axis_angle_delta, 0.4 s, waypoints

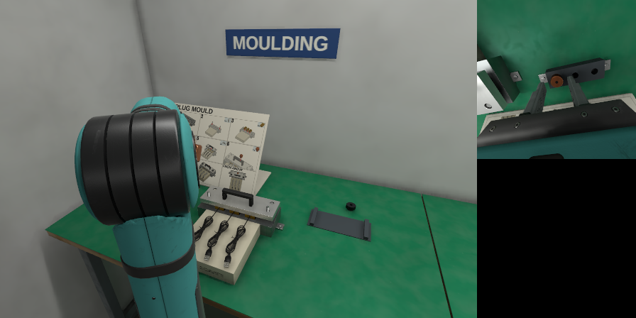R 620 159 854, 0 0 -100, 33 94 0, 43. Base. Camera -141 -118 1382, 87 8 -48, 8 -100 -3

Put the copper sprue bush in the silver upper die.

position: 0.1 0.0 -1.0; gripper: 3.8
base: 0.0 0.0 0.0
